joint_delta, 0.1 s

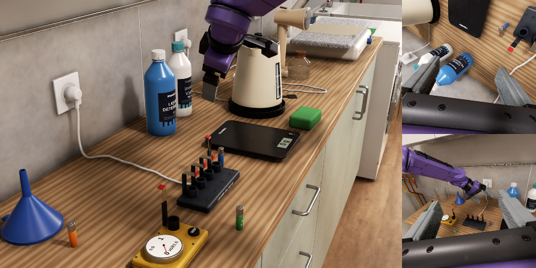R joints 139 45 79 127 64 11 61, 376 92 450, 33 94 -7, 94 -33 4, 94. L joints 165 6 -28 107 60 -41 -4, 558 409 232, 62 -13 -77, -57 60 -56, 94. Torso joints 743. Camera -328 744 528, 86 -29 -41, -32 -95 -1

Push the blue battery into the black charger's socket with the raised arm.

R497500502501497501501500 L496567615537594754568500
